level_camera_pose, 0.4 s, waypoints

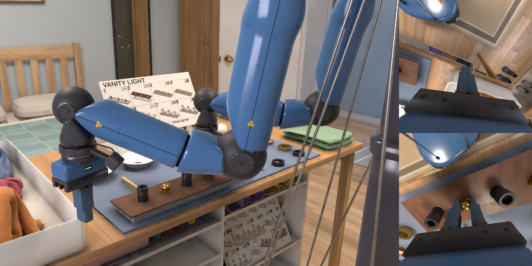R 21 467 1062, 0 100 0, -87 0 -49, 25. L -230 390 674, 0 100 0, -61 0 -79, 0. Base. Camera 1319, 0 31 95, 100 0 0
R505617515500600500413500451025 L443597419500600500439500421000 B500500500

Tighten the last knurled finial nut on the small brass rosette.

R505617515500600500410500456000
